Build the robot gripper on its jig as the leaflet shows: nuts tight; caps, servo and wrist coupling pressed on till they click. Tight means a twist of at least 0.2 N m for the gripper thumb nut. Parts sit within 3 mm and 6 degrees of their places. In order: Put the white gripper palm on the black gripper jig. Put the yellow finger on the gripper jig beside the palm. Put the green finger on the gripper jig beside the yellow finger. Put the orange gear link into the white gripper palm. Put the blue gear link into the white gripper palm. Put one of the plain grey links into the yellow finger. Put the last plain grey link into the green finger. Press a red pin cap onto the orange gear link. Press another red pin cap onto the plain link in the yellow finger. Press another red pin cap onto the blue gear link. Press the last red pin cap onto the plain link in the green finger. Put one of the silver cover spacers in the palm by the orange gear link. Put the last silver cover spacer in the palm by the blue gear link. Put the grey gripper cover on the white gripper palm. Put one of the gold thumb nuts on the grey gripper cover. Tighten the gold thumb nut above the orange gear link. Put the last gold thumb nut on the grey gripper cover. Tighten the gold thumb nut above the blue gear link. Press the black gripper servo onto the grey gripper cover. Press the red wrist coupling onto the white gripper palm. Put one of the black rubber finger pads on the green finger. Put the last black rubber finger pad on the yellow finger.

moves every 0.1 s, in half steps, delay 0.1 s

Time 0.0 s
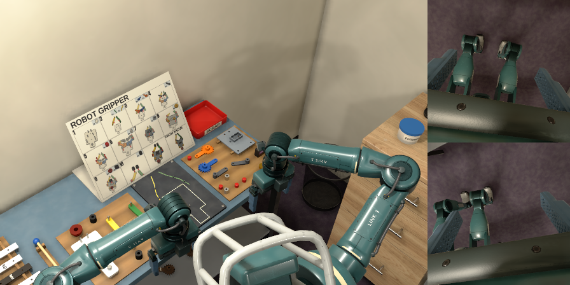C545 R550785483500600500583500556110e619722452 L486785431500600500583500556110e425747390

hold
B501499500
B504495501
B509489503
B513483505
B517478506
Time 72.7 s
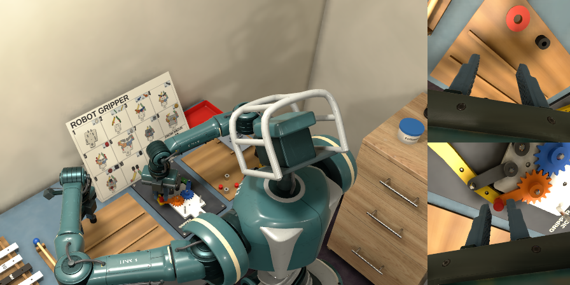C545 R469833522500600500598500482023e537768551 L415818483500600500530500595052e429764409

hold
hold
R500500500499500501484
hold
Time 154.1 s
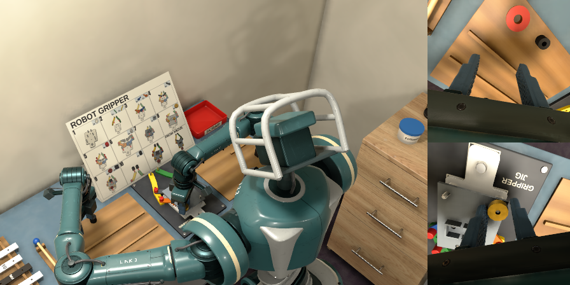C545 R488832510500600500478500402032e547776558 L415818483500600500530500595052e429764409

R500500500500382500500
R500500500500382500500
R500500500500382500500
R501500501500382500500
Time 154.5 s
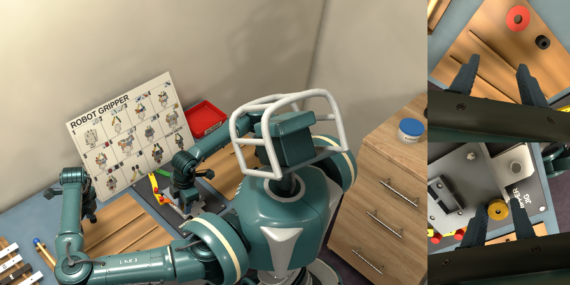C545 R489832510500600499559500419032e547773558 L415818483500600500530500595052e429764409

R500500500500382500500
R500500500500380500500
R500500500500382500500
R500500500500382500500
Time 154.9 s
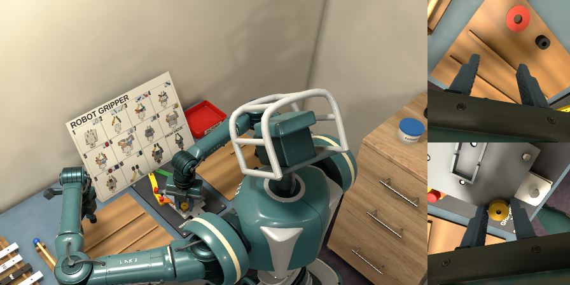C545 R489832511500600500600500492032e546770558 L415818483500600500530500595052e429764409

R500500500500382500500
R500500500500382500500
R500500500500382500500
R500500500500388500482
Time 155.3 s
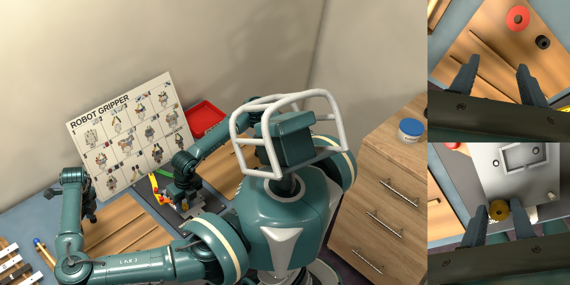C545 R489832511500600500572500570032e546768559 L415818483500600500530500595052e429764409

R500500500500428500500
hold
hold
hold
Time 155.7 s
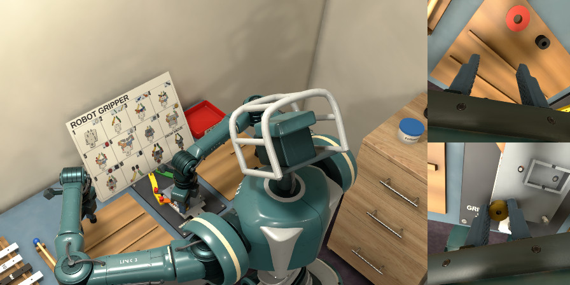C545 R489832511500600500536500593025e546766559 L415818483500600500530500595052e429764409

hold
R500500500500546500500
R500500500500590500500
R500500500499612499500
R500500500500614500500
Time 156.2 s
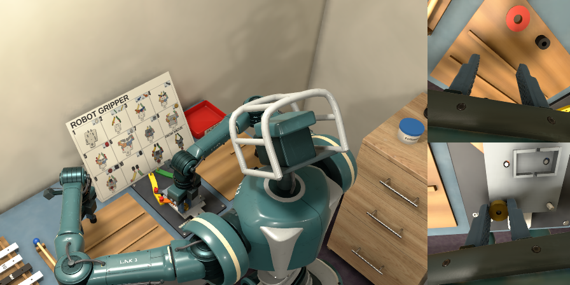C545 R489832511500600500571500571024e546767559 L415818483500600500530500595052e429764409

R500500500500614500500
R500500500500614500500
R500500500500614500500
R500500500500614500500
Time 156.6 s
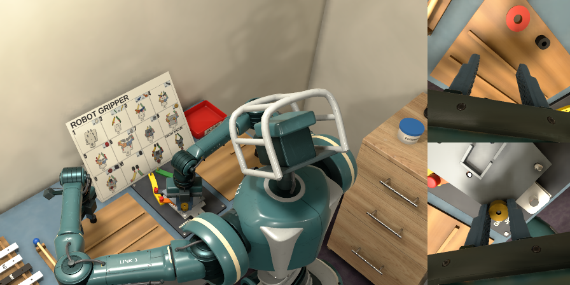C545 R489832511500600500600500496024e546769559 L415818483500600500530500595052e429764409

R500500500500614500500
R500500500500614500500
R499500499500614500500
R499500499500614500500
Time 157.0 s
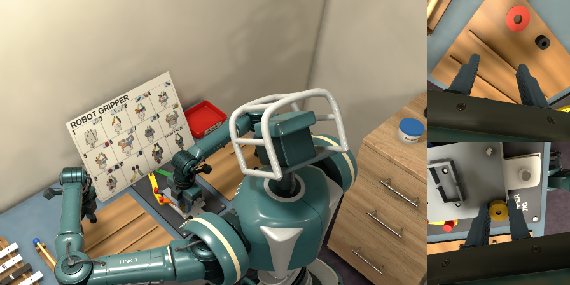C545 R489832511500600500565500424024e547772558 L415818483500600500530500595052e429764409

R499500499500614500500
R499500499500614500500
R499502499500612500500
R499502499500612500500
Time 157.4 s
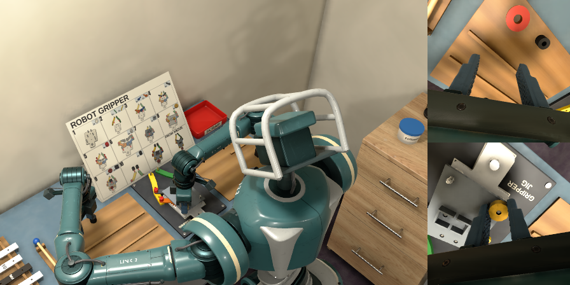C545 R489832511500600500488500401024e547775558 L415818483500600500530500595052e429764409

R499502499500614500500
R499502499500614500500
R499502499500614500500
R499502499500606500500
